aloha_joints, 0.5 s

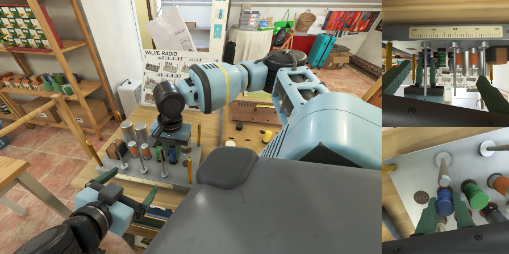R joints -51 110 71 125 90 -81 121, 409 -322 923, 2 1 -100, 92 39 3, 26. L joints 106 14 -99 116 -157 39 -129, 410 -169 955, 33 -83 -45, 94 26 20, 110. Torso joints 415. Base. Head -55 40. Camera 157 -69 1332, 44 -63 -64, -82 -57 0
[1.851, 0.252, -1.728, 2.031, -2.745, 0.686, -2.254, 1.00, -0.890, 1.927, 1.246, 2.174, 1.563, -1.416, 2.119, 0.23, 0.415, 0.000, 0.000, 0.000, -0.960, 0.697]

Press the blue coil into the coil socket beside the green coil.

[1.852, 0.252, -1.727, 2.033, -2.745, 0.688, -2.254, 1.00, -0.889, 1.927, 1.238, 2.178, 1.558, -1.410, 2.122, 0.36, 0.415, 0.000, 0.000, 0.000, -0.958, 0.697]
